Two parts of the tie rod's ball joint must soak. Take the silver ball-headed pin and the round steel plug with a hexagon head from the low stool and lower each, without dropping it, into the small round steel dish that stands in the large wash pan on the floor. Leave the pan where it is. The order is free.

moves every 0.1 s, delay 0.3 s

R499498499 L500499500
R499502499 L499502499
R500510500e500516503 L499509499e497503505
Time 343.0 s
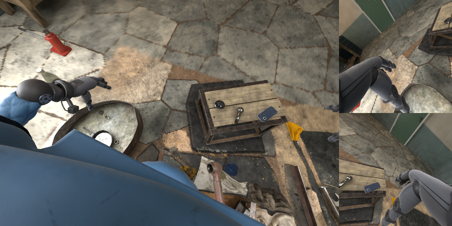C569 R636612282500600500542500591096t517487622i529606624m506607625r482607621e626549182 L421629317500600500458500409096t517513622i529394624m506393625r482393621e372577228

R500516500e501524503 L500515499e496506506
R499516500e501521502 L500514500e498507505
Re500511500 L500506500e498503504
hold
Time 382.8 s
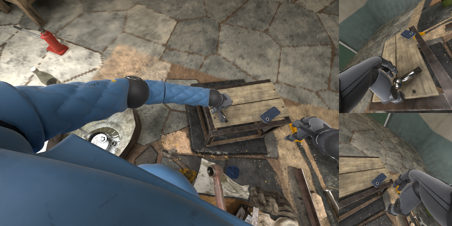C568 R616626279500600500576500564050t517513624i527580625m506580624r487541566e629537202 L562665319499600500413499451054t517488624i527417625m506418625r487460567e471583298

hold
Lt500498500i500503500m500503500
Lt500495500i500505500m500505500
Lm500505500
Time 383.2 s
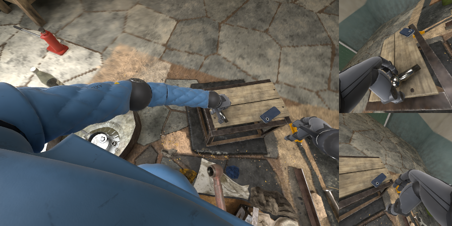C568 R616626279500600500576500564050t517513624i527580625m506580624r487541566e629537202 L562667319499600500413499451054t517488624i527417625m506418625r487460567e472584296

Lt500496500i500505500m500505500
Lt500496500i500505500m500505500
Lt500496500i500505500m500505500
Lt500496500i499505500m500505500
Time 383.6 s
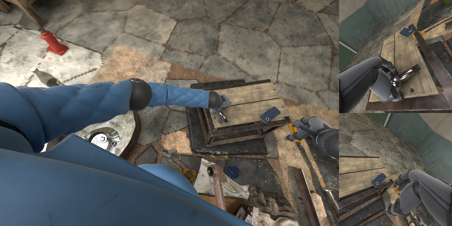C568 R616626279500600500576500564050t517513624i527580625m506580624r487541566e629537202 L562667319499600500413499451044t517484624i526422625m506423625r487460567e472584296

Lt500496500i499505500m500505500
Lt500495500i499505500m500505500
Lt500495500i499506500m500505500
Lt500495500i500501500m500505500
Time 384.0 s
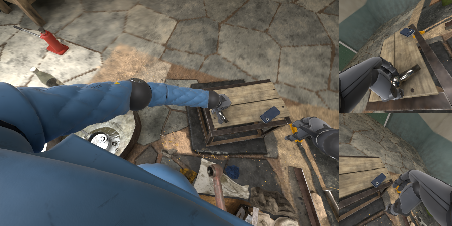C568 R616626279500600500576500564050t517513624i527580625m506580624r487541566e629537202 L562667319499600500413499451034t517480624i526429625m506430625r487460567e472584296

Lt500495500m500505500
Lt500494499i500505499m500502499r500500499
Lt501483495i499511497m500507496r500500497
Lt502478493i499512497m500510495
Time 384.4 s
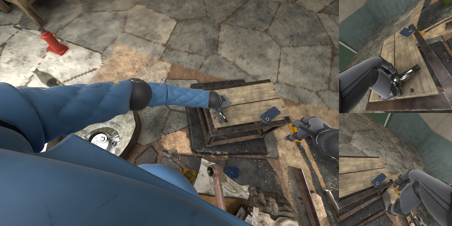C568 R616626279500600500576500564050t517513624i527580625m506580624r487541566e629537202 L562667319499600500413499451027t517476624i525431625m506434625r487460567e472584296

Lr500500497
Lt502478493i499513497m500511496r500500497
Lr500500497
L499496499t502478493r500500497
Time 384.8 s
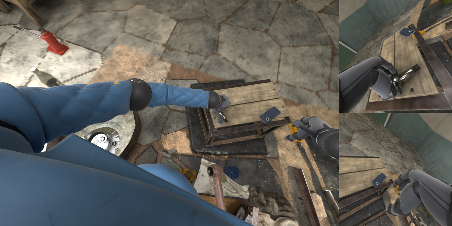C568 R616626279500600500576500564050t517513624i527580625m506580624r487541566e629537202 L562667319499600500413499451023t517473623i525433625m506435624r487460564e472584296

L499492499t502477493i499513496m500512496r500500497
L499486500i499514496
L498479500t502476492r500499497
L498475500t503474491i499515495m500512495
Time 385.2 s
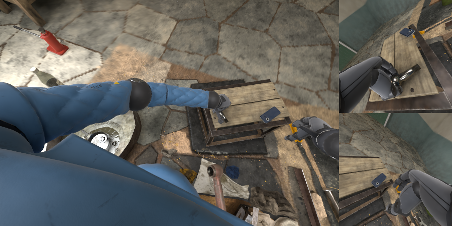C568 R616626279500600500576500564050t517513624i527580625m506580624r487541566e629537202 L562666319499600500413499451023t517473623i525433625m506435624r487460560e471584297

L500477499t503471490i499516495m500513495
L500483499m500514494r500499499
L499490499
L499495500t504471489r500499499
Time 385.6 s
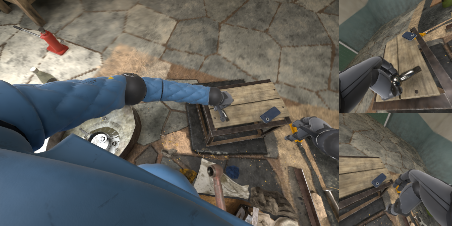C568 R616626279500600500576500564050t517513624i527580625m506580624r487541566e629537202 L562658319499600500413500451022t517473623i525433625m506435624r487459558e467582301

hold
hold
hold
hold
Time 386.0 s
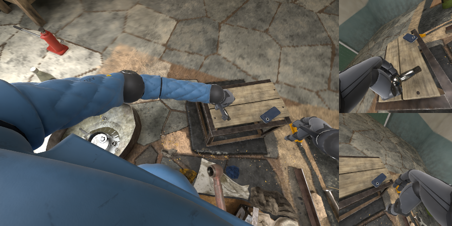C568 R616626279500600500576500564050t517513624i527580625m506580624r487541566e629537202 L562656319499600500413499451022t517473623i525433625m506435624r486458557e467582302

L500497499
L500497499499500499500
L500497499
hold
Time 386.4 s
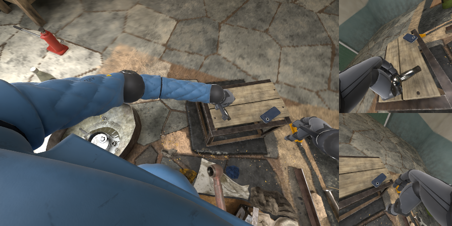C568 R616626279500600500576500564050t517513624i527580625m506580624r487541566e629537202 L562656319499600500413499451022t517473623i525433625m506435624r486458556e467582302

hold
hold
hold
hold
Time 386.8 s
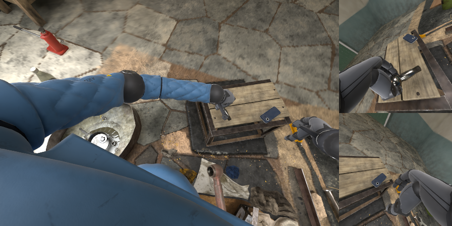C568 R616626279500600500576500564050t517513624i527580625m506580624r487541566e629537202 L562656319500600499413500451022t517473623i525433625m506435624r486458556e467582302

hold
hold
hold
hold
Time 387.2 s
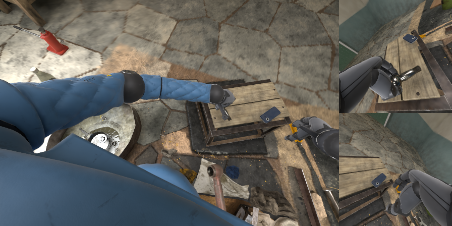C568 R616626279500600500576500564050t517513624i527580625m506580624r487541566e629537202 L562656319500600499413500451022t517473623i525433625m506435624r486458556e467582302

hold
hold
hold
hold
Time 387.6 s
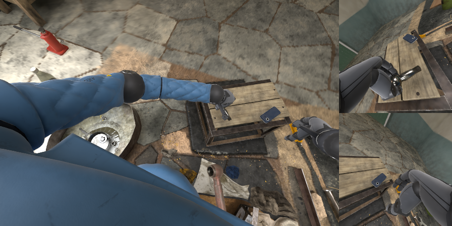C568 R616626279500600500576500564050t517513624i527580625m506580624r487541566e629537202 L562656319500600499413500451022t517473623i525433625m506435624r486458556e467582302

hold
hold
hold
hold
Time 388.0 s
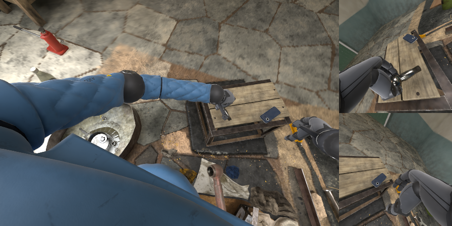C568 R616626279500600500576500564050t517513624i527580625m506580624r487541566e629537202 L562656319500600499413500451022t517473623i525433625m506435624r486458556e467582302

hold
Lt504472490i499517495m500513495
hold
hold
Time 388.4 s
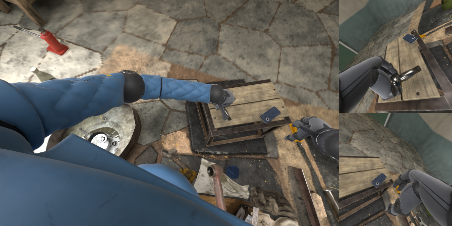C568 R616626279500600500576500564050t517513624i527580625m506580624r487541566e629537202 L562656319500600499413500451022t517473623i525433625m506435624r486458556e467582302

hold
hold
hold
hold
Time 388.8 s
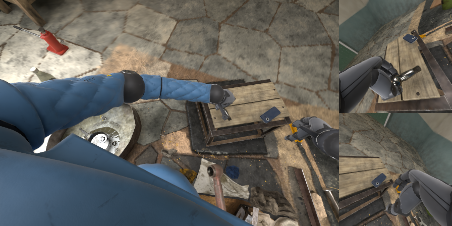C568 R616626279500600500576500564050t517513624i527580625m506580624r487541566e629537202 L562656319500600499413500451022t517473623i525433625m506435624r486458556e467582302

hold
hold
hold
hold
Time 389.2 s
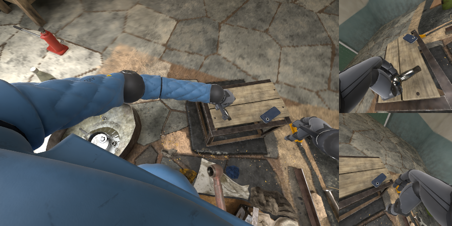C568 R616626279500600500576500564050t517513624i527580625m506580624r487541566e629537202 L562656319500600499413500451022t517473623i525433625m506435624r486458556e467582302

hold
hold
hold
hold
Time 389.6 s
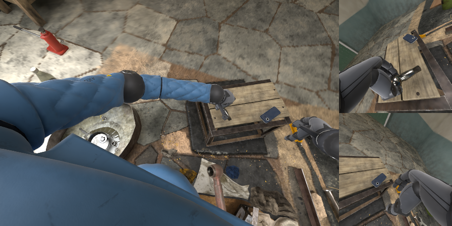C568 R616626279500600500576500564050t517513624i527580625m506580624r487541566e629537202 L562656319500600499413500451022t517473623i525433625m506435624r486458556e467582302

hold
hold
hold
hold
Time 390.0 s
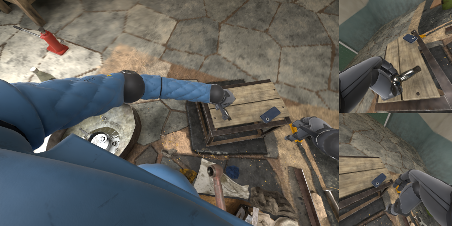C568 R616626279500600500576500564050t517513624i527580625m506580624r487541566e629537202 L562656319500600499413500451022t517473623i525433625m506435624r486458556e467582302

hold
hold
hold
hold
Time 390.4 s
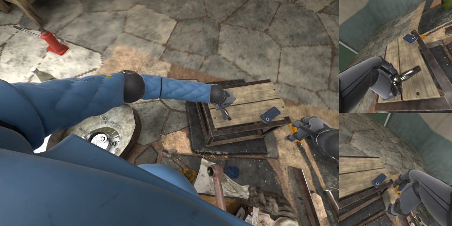C568 R616626279500600500576500564050t517513624i527580625m506580624r487541566e629537202 L562656319500600499413500451022t517473623i525433625m506435624r486458556e467582302

hold
hold
hold
hold
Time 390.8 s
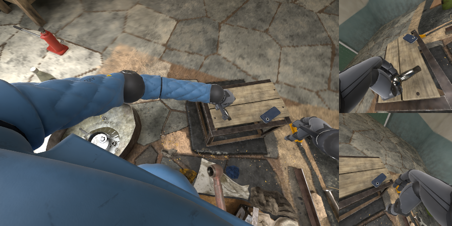C568 R616626279500600500576500564050t517513624i527580625m506580624r487541566e629537202 L562656319500600499413500451022t517473623i525433625m506435624r486458556e467582302

hold
hold
hold
hold
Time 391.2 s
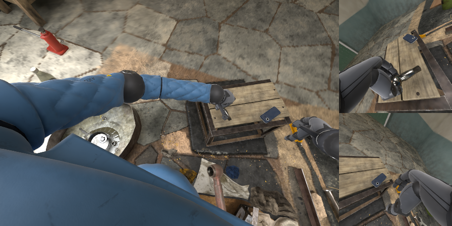C568 R616626279500600500576500564050t517513624i527580625m506580624r487541566e629537202 L562656319500600499413500451022t517473623i525433625m506435624r486458556e467582302

Li499518494
hold
hold
hold
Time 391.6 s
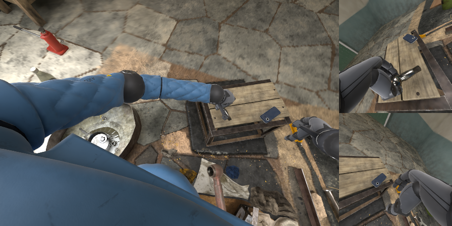C568 R616626279500600500576500564050t517513624i527580625m506580624r487541566e629537202 L562656319500600499413500451022t517473623i525433625m506435624r486458556e467582302

hold
hold
hold
hold
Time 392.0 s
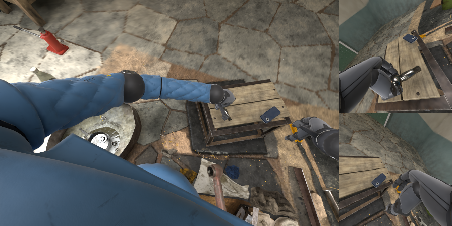C568 R616626279500600500576500564050t517513624i527580625m506580624r487541566e629537202 L562656319500600499413500451022t517473623i525433625m506435624r486458556e467582302

hold
hold
hold
hold
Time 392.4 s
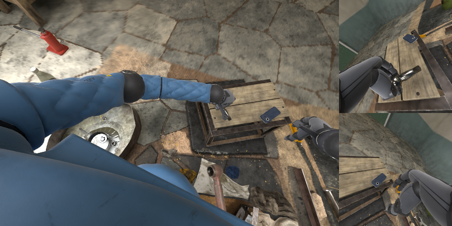C568 R616626279500600500576500564050t517513624i527580625m506580624r487541566e629537202 L562656319500600499413500451022t517473623i525433625m506435624r486458556e467582302

hold
hold
hold
hold
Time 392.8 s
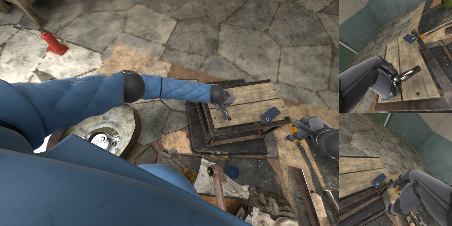C568 R616626279500600500576500564050t517513624i527580625m506580624r487541566e629537202 L562656319500600499413500451022t517473623i525433625m506435624r486458556e467582302

hold
hold
hold
hold
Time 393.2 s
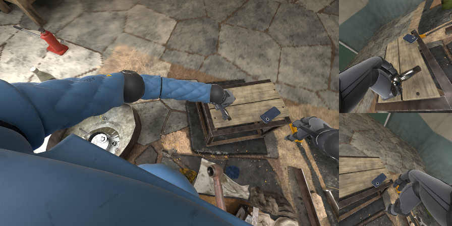C568 R616626279500600500576500564050t517513624i527580625m506580624r487541566e629537202 L562656319500600499413500451022t517473623i525433625m506435624r486458556e467582302

hold
hold
hold
hold
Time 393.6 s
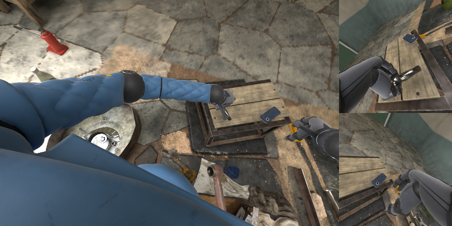C568 R616626279500600500576500564050t517513624i527580625m506580624r487541566e629537202 L562656319500600499413500451022t517473623i525433625m506435624r486458556e467582302

hold
hold
hold
hold
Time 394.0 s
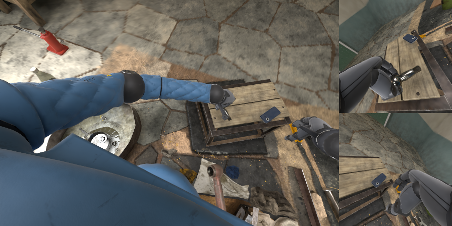C568 R616626279500600500576500564050t517513624i527580625m506580624r487541566e629537202 L562656319500600499413500451022t517473623i525433625m506435624r486458556e467582302

L497488500
L493480500
L482479498500497501500
L470484494499494501500e472501511
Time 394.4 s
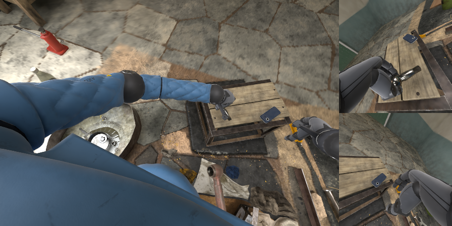C568 R616626279500600500576500564050t517513624i527580625m506580624r487541566e629537202 L562655319500600499413500451022t517473623i525433625m506435624r486458556e466582303

L459494491498491501500e464506508
L451503489497489502500
L447509488497489502500
L447508488497489502500
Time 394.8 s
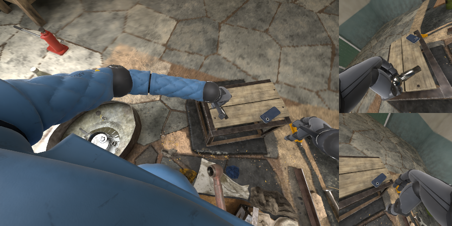C568 R616626279500600500576500564050t517513624i527580625m506580624r487541566e629537202 L550649317499600499417498444022t517473623i525433625m506435624r486458556e453583307

L447508488497488502500e459508493
L448508489497488502500e460505493
L448509488497488502500e461504491
L448508486497488502500e462502489
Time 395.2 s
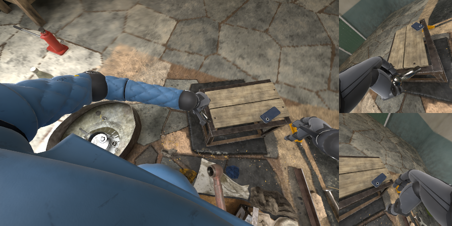C568 R616626279500600500576500564050t517513624i527580625m506580624r487541566e629537202 L527653312497600494429494430022t517473623i525433625m506436624r486458556e433588305

L448508486498489502500t504473490i498521493m500510497e462500488
L448510486498489503500t501488496i499508498m500505499e463498487
L448511487497488503500t501489496i499509498m500505499e464496486
L513495504501503499500t498511505i500498502m500497504r500502510e511501504
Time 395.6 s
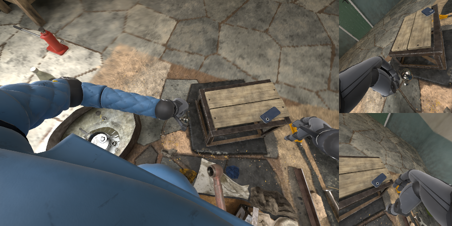C568 R616626279500600500576500564050t517513624i527580625m506580624r487541566e629537202 L504657306496599490443489419000t519454618i524444622m506447620r486458556e415589300

L536491509t499508505i500500501m500498504
Lt499506504i500502501m500499503
L499499499t499500502m500503501r500500503
Lt500497500i500504500
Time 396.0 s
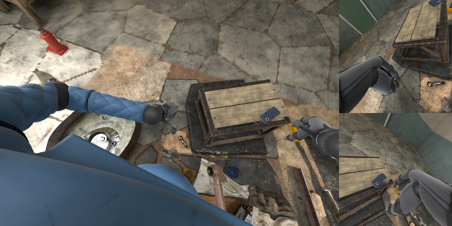C569 R620630281500600500576500565050t517513624i527580625m506580624r487541566e634542205 L505662307496599490445489417000t517459622i524443624m506446624r487460564e417593300

L500499500t500495499m500502499
Lt502484494i499508497m500507496r500500498
Lt504474488i499513494m500512493r500500497
Lt504473487i499514494m500513493r500500497
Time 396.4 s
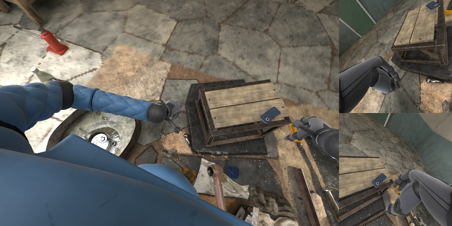C569 R619630281500600500576500565050t517513624i527580625m506580624r487541566e633542204 L505662307496599490445489417000t517459623i524446625m506449624r487460567e416593300

Li499514494r500500497
Lr500500497
L500498500r500500497
Lr500500497
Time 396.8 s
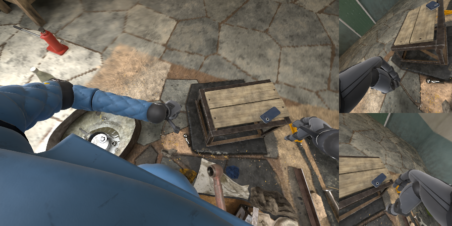C569 R619630281500600500576500565050t517513624i527580625m506580624r487541566e633542204 L505662307496599490445489417000t517455622i524447624m506451623r487460563e416593300

Lr500500497
hold
Lr500499498
hold
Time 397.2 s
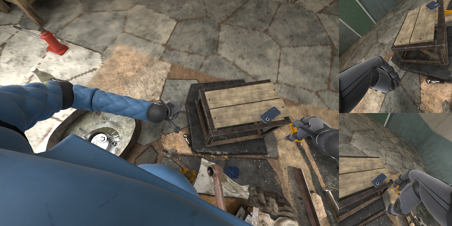C569 R619630281500600500576500565050t517513624i527580625m506580624r487541566e633542204 L505662307496599490445489417000t517455622i524447624m506451623r487460559e416593300

Lr500499499
Lr500499499
Lr500499499
Lr500499499
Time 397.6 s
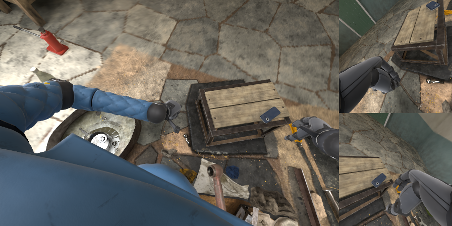C569 R619630281500600500576500565050t517513624i527580625m506580624r487541566e633542204 L505662307496599490445489417000t517455622i524447624m506451623r487459558e416593300

hold
hold
hold
hold
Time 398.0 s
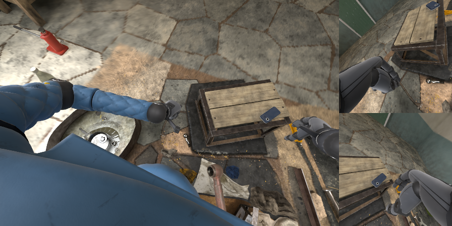C569 R619630281500600500576500565050t517513624i527580625m506580624r487541566e633542204 L505662307496599490445489417000t517455622i524447624m506451623r486457556e416593300

hold
hold
hold
hold
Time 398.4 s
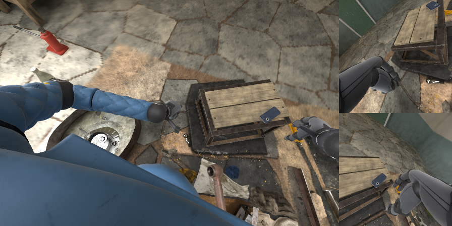C569 R619630281500600500576500565050t517513624i527580625m506580624r487541566e633542204 L505662307496599490445489417000t517455622i524447624m506451623r486457556e416593300

hold
hold
hold
hold
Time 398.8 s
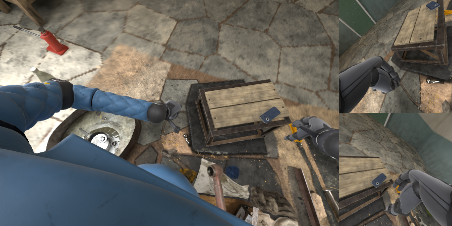C569 R619630281500600500576500565050t517513624i527580625m506580624r487541566e633542204 L505662307496599490445489417000t517455622i524447624m506451623r486457556e416593300

hold
hold
hold
hold
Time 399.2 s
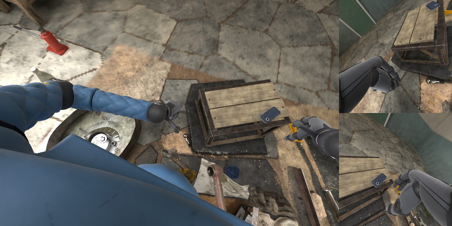C569 R619630281500600500576500565050t517513624i527580625m506580624r487541566e633542204 L505662307496599490445489417000t517455622i524447624m506451623r486457556e416593300

hold
hold
hold
hold
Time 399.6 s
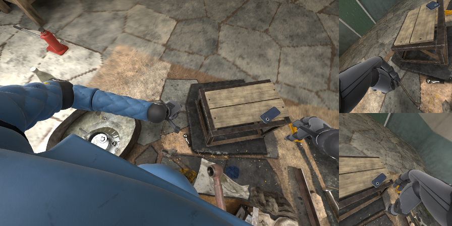C569 R619630281500600500576500565050t517513624i527580625m506580624r487541566e633542204 L505662307496599490445489417000t517455622i524447624m506451623r486457556e416593300

hold
hold
hold
hold
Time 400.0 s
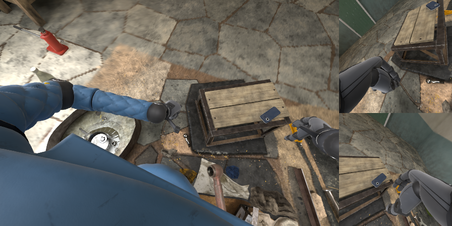C569 R619630281500600500576500565050t517513624i527580625m506580624r487541566e633542204 L505662307496599490445489417000t517455622i524447624m506451623r486457556e416593300

hold
hold
hold
hold
